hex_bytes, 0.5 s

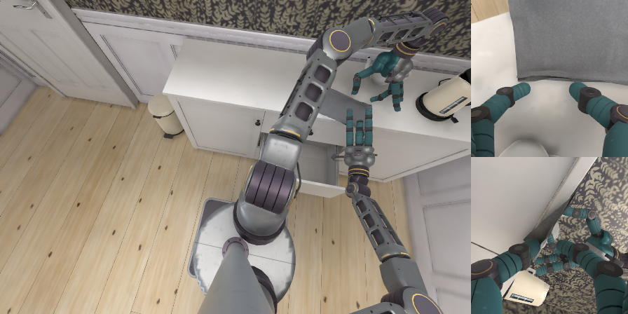R 644 857 507, 26 -1 96, -52 -85 13, 28, tips 0 -32 231, 37 159 212, 0 24 235, -37 164 206. L 689 816 684, -7 99 -9, -89 -2 46, 70, tips 0 51 232, 37 -161 210, 0 -48 235, -37 -164 206. Camera 1733, 0 93 37, 100 0 0

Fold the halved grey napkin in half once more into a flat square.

7F37A880A800800800F2580085B7F98008008008007A18018008008007FF7FF800800800800A7A800800800800800800800800800800800800
